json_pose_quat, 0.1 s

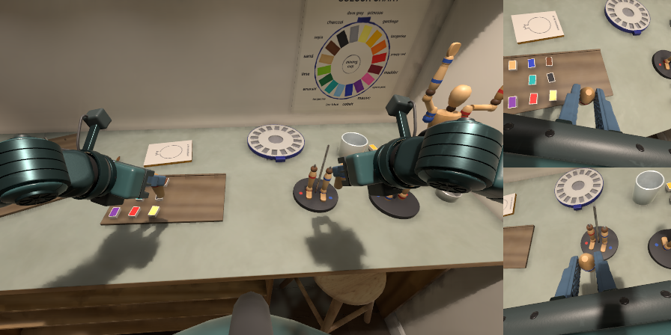R 443 -186 208, 69 15 -71, 21 -98 0, 21. L 440 199 188, 67 -24 -71, -33 -94 0, 21. Base. Head 0 41. Camera 113 0 504, 75 0 -66, 0 -100 0
{"right": {"position": [0.443, -0.186, 0.208], "rotation": [0.040, -0.919, -0.100, -0.379], "gripper": 0.021}, "left": {"position": [0.440, 0.199, 0.188], "rotation": [0.064, 0.910, -0.157, 0.378], "gripper": 0.021}, "base": [0.000, 0.000, 0.000], "head": [-0.002, 0.720]}

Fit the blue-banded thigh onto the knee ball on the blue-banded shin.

{"right": {"gripper": 0.000}, "left": {"gripper": 0.000}, "base": [-0.001, -0.018, -0.002]}
